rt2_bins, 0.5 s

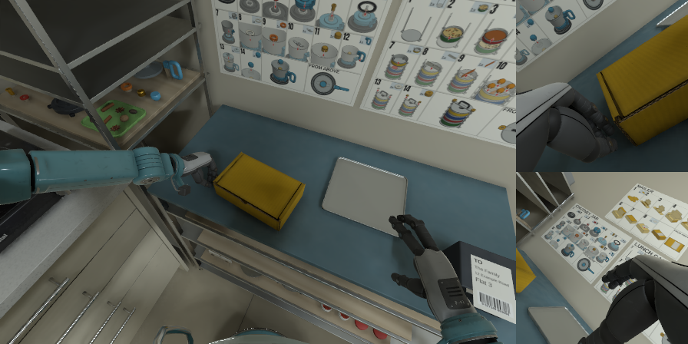R 291 -272 151, 71 6 -70, 70 6 71, 96, tips 15 -12 123, 21 106 124, 4 106 125. L 542 140 35, 2 -21 -98, -88 47 -12, 2, tips 15 -36 124, 21 -55 125, 4 -51 125. Base. Head 0 52. Camera 117 0 621, 62 0 -79, 0 -100 0

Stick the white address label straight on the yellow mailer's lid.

0 128 128 128 128 128 128 62 128 128 128 124 128 128 130 79 91 128 128 128 128 128 128 255 128 123 127 127 132 127 128 129 127 128 128 128 128 128
